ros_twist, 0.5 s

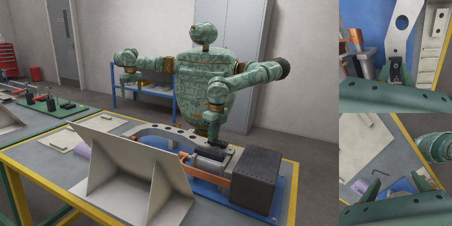R 418 -301 206, 0 0 -100, -87 50 0, 84. L 552 214 129, 0 0 -100, -95 31 0, 27. Base. Camera 1356 419 545, -83 -43 -36, -46 89 2

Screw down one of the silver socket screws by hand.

right_twist: {linear: {x: 0.000, y: 0.000, z: 0.000}, angular: {x: 0.00, y: 0.00, z: 0.00}}
right_gripper: {position: 0.084}
left_twist: {linear: {x: -0.001, y: -0.001, z: 0.001}, angular: {x: 0.00, y: 0.00, z: 0.01}}
left_gripper: {position: 0.000}
cmd_vel: {linear: {x: 0.000, y: 0.000}, angular: {z: 0.000}}
